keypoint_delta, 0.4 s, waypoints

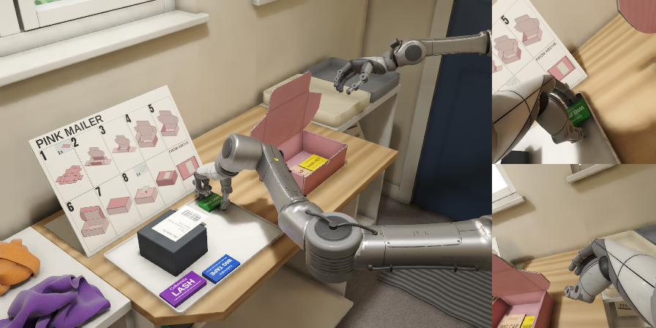R 313 605 1458, -64 62 -46, -59 0 81, 32, tips 15 26 134, 25 75 135, 6 74 136, -11 75 131. L -85 771 1074, -2 100 2, 74 3 -68, 54, tips 13 -16 134, 26 -86 135, 6 -86 135, -11 -43 71. Base. Camera 1591, 0 52 85, 100 0 0

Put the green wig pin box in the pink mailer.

R500500500503500497498500504t500500500i500500500m500500500 L500499499492501508506501494t501495500i500505500m500505500r500500501 B500500500
